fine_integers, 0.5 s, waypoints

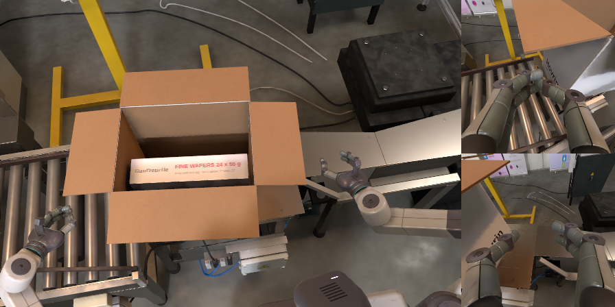R 580 -233 314, 90 14 -42, 12 -99 -9, 53, tips 0 -38 146, 12 29 147, -12 35 147. L 534 610 350, 81 -34 -47, -39 -92 0, 0, tips 0 2 143, 12 -1 145, -12 -1 145. Camera 38 156 1523, 46 -5 -89, -16 -99 -3
58042,-23256,31449,-25355,-793,-16114,5313,0,-3808,14570,1151,2923,14699,-1152,3507,14701,53433,60954,35008,24815,-5018,14857,0,0,248,14330,1151,-96,14504,-1151,-96,14504

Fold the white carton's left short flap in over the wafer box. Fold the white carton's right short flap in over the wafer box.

54873,-18302,32585,-23298,-5591,-15894,3452,0,-2878,14573,1151,1815,14697,-1151,2484,14707,53432,60957,35004,24825,-5019,14856,22,0,-1519,13240,1151,1353,13709,-1152,1353,13709
